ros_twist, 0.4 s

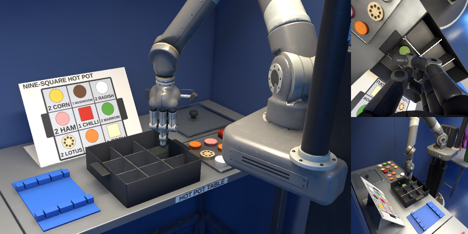R 519 -42 146, 2 -3 -100, -53 85 -3, 0, tips 0 10 180, 30 -25 145, 0 29 192, -30 -25 146. Base. Camera -329 878 725, 61 -70 -38, -75 -67 3

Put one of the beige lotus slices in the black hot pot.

twist: {linear: {x: 0.000, y: 0.000, z: 0.000}, angular: {x: 0.00, y: 0.00, z: 0.00}}
gripper: {position: 0.013}
thumb: {thumb_x: 0.000, thumb_y: -0.054, thumb_z: 0.013}
index: {index_x: 0.000, index_y: -0.003, index_z: -0.012}
middle: {middle_x: 0.000, middle_y: 0.000, middle_z: 0.000}
ring: {ring_x: 0.000, ring_y: -0.003, ring_z: -0.013}
cmd_vel: {linear: {x: 0.000, y: 0.000}, angular: {z: 0.000}}
